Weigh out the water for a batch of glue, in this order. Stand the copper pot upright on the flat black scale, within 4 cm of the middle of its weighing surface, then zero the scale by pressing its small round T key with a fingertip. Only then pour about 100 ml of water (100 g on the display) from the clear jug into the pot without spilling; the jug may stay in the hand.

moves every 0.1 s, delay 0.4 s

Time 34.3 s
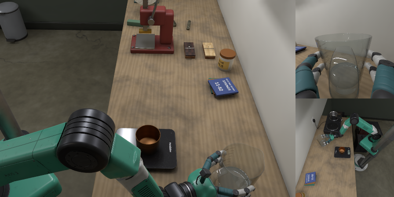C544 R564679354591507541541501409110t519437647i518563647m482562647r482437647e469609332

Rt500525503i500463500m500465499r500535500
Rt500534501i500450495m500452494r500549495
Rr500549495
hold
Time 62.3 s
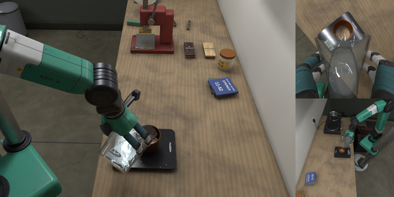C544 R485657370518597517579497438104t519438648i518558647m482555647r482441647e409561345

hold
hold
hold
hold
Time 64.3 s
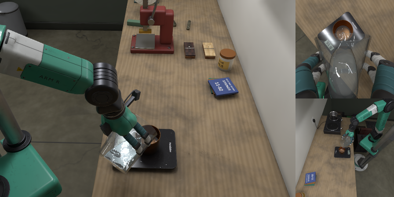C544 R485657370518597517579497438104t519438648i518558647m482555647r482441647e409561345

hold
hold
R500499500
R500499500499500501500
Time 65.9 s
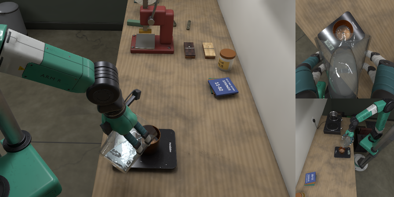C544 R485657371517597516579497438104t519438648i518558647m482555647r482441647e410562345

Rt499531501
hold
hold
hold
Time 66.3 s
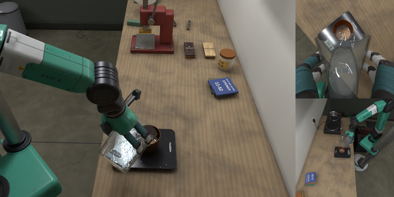C544 R485657371517597516579497438104t519438648i518558647m482555647r482441647e410562345

hold
hold
hold
hold
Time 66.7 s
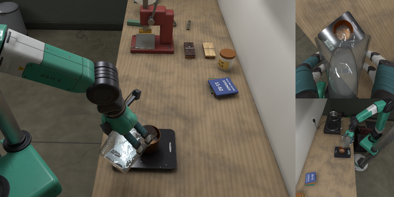C544 R485657371517597516579497438104t518438648i518558647m482555647r482441647e410562345

hold
hold
hold
hold
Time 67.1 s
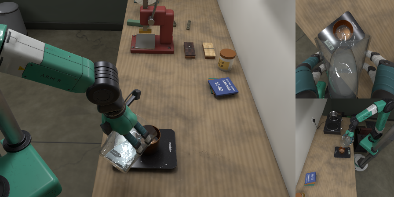C544 R485657371517597516579497438104t518438648i518558647m482555647r482441647e410562345

hold
hold
hold
hold
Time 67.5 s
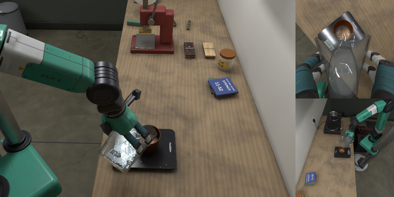C544 R485657371517597516579497438104t518438648i518558647m482555647r482441647e410562345

hold
hold
hold
hold
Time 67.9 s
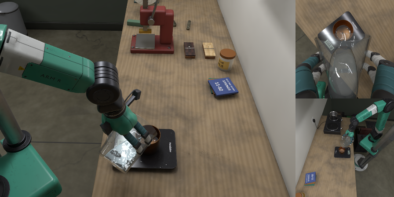C544 R485657371517597516579497438104t518438648i518558647m482555647r482441647e410562345

hold
hold
hold
hold
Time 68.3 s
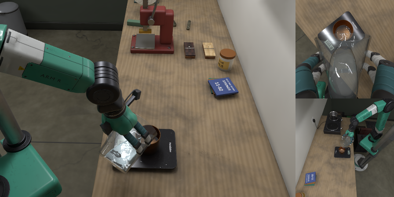C544 R485657371517597516579497438104t518438648i518558647m482555647r482441647e410562345

hold
hold
hold
R500499499
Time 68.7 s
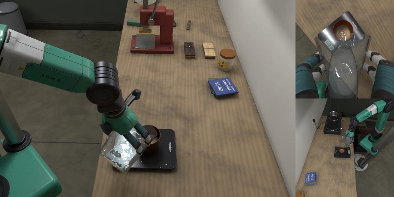C544 R485657371517597516579497438104t518438648i518558647m482555647r482441647e410562345

R499500498501500499500
R499501498503500498500
R498502498504500497500
R498502498504500497500
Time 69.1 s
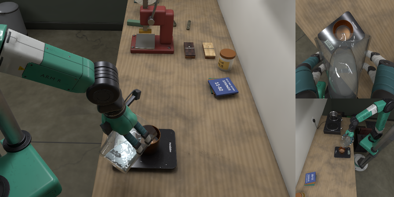C544 R485657371517597516579497438104t518438648i518558647m482555647r482441647e410562345

R497503497504500497500
R497503497505500496500
R497503496506500496500
R497502496506500496500
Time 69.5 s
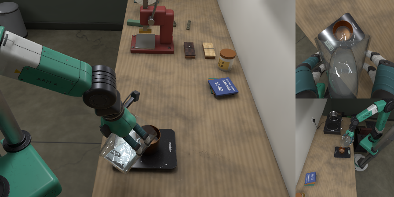C544 R485658370519596519579497438104t518438648i518558647m482555647r482441647e408561344

R497502496506500496500
R497501496506500496500
R497500496505500495500
R496500496505500496500
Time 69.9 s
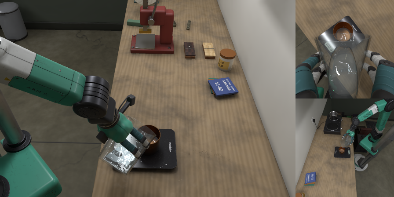C544 R484659369524593526579497438104t518438648i518558647m482555647r482441647e406561342

R496500496504500497500
R498500496503500497500
R499500497502500498500
R499499498502500499500
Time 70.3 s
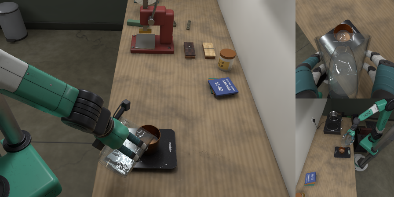C544 R483660368530589534578497438104t518438648i518558647m482555647r482441647e403560341

hold
hold
hold
hold
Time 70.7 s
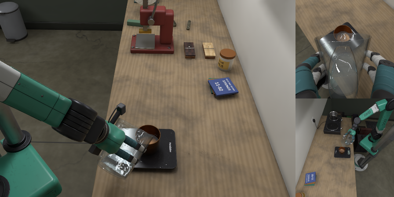C544 R482660366534586538578497438104t518438648i518558647m482555647r482441647e402560340

hold
hold
R499499499501500499500
R497499498
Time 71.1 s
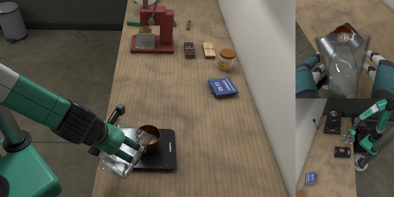C544 R482660366534586539578498438104t518438648i518558647m482555647r482441647e402560339

R496500496503500498500
R496500496504500497500
R496500495506500496500
R495499495506500495500
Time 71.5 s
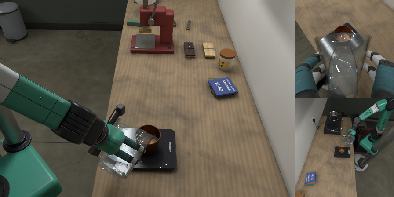C544 R482660366534585540578498438104t518438648i518558647m482555647r482441647e401560339

R496500495506500495500
R499500497506500495500
R502501498507500495500
R505500498507501495500
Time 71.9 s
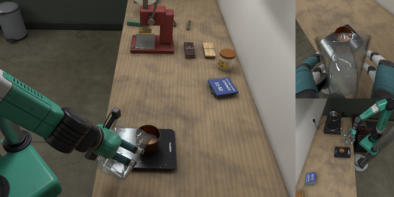C544 R481660365537582544578498438104t518438648i518558647m482555647r482441647e400559338

R509500498506502495500
R512500498506502495500
R515501497506502495500
R518501496506502495500
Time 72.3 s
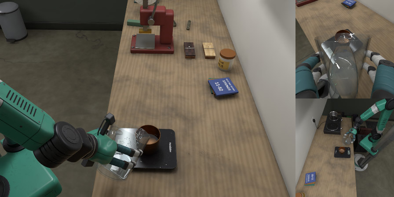C544 R480660364543574551578498437104t518438648i518558647m482555647r482441647e401559337

R520500497506502495500
R522500498506503495500
R523500497506503495500
R523500498506503495500
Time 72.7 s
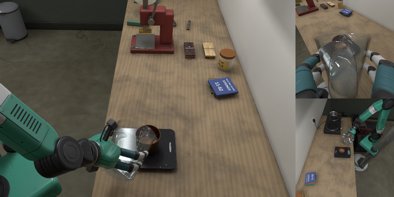C544 R485660363550566556576498435104t518438648i518558647m482555647r482441647e406561335

R524501498506504495500
R525501498506504495500t501531501i499451495m499455494r499549495
R524501498505504495500
R523501497505504495500i499451495m499454494r499549495
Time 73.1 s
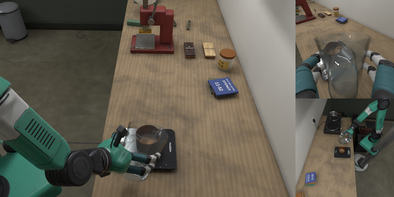C544 R494660362556557560574499432104t518438648i518558647m482555647r482441647e415563333

R521501498505504495500i499451494m499454493r499549494
R521501498505504495500i499451494m499455493r499549494
R521501499504504495500
R521501499504504495500
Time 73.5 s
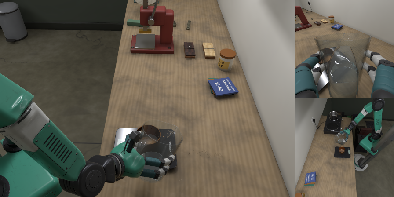C544 R505660361563548561570499429104t519438648i518558647m482555647r482441647e424567331

R523501499504504495500
R523501498504504495500
R524501499504504496500
R524501499504504496500
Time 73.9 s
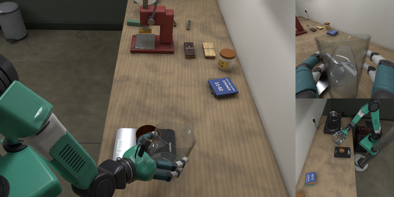C544 R514661360569540560566500425104t519438648i518558647m482555647r482441647e432571330

R524501500504504495500
R523502499504504495500
R523502499503505496500
R523501498503505496500
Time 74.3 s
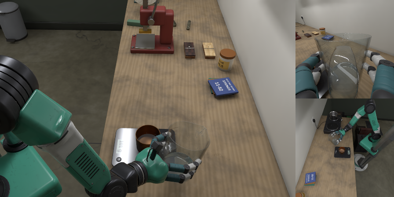C544 R524661360575532558562500421104t519438648i518558647m482555647r482441647e439576329

R522501499503504496500
R522502498503504496500
R522502498502505496500
R521502497502505496500
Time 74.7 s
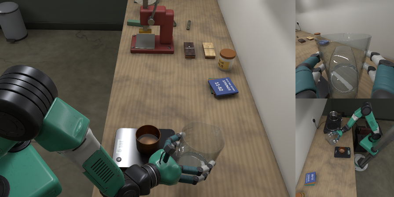C544 R534662359580524555557500418104t519438648i518558647m482555647r482441647e446581330

R520503497502505496500
R520504496502505496500
R520507496502504497500
R521509495502504497500
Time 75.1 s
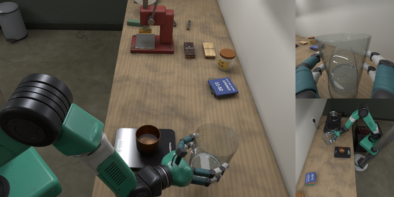C544 R543662359584518551552501414104t519438648i518558647m482555647r482441647e452586331

R521512494502504497500
R519514494501504497500
R517516495501503498500
R514516496501502499500
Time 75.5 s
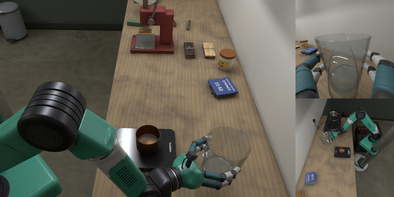C544 R552664357588512546546500411104t519438648i518558647m482555647r482441647e458592332

R510516498
R506514499500501499500
R503511500
R502509500
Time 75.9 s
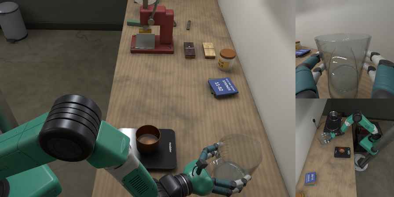C544 R560670355591508542542501409104t519438648i518558647m482555647r482441647e464600332

R501504500
hold
hold
hold
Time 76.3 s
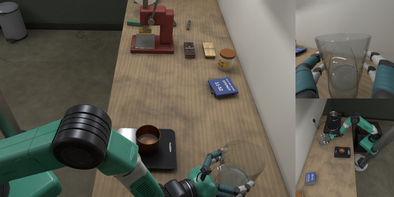C544 R564676354591507541541501409104t519438648i518558647m482555647r482441647e468606332

R500500500
R500501500
R500502500
R500502500
